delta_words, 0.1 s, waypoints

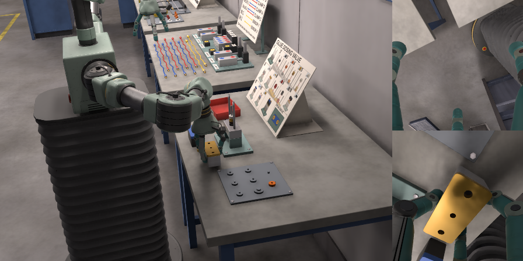R -12 816 1427, 10 99 2, -98 10 -17, 57, tips 0 -32 151, 31 24 150, -30 24 150. L -232 540 2025, 0 100 0, 25 0 -97, 142, tips 0 82 147, 71 -41 147, -71 -41 147. Base. Camera 864, -3 45 89, 100 7 0

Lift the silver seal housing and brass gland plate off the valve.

R left 1 down 14 near 1 tipaway 0 close 15t500525492i494484497m505484497 L right 0 tipaway 0 B500501500
